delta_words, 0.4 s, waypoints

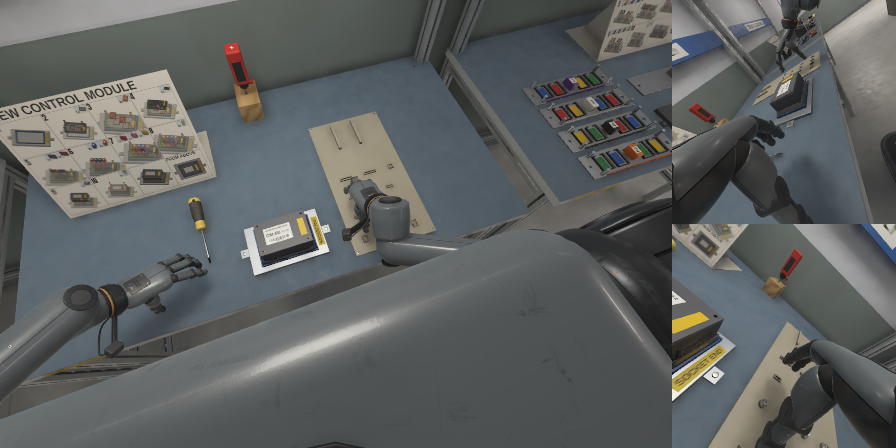R 59 704 357, 1 100 10, -32 -9 94, 96, tips 17 -13 122, 29 106 123, 6 107 125, -13 40 67. L -374 716 146, 9 99 11, -65 14 -74, 96, tips 17 16 120, 29 -109 121, 6 -110 123, -18 -110 119. Base. Head -20 66. Camera 1637, 0 91 40, 100 0 0

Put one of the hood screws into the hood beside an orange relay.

R down 12 close 20t500512502i498481501m500486500r500500499 Lt500500500i500500500m500500500r500500500
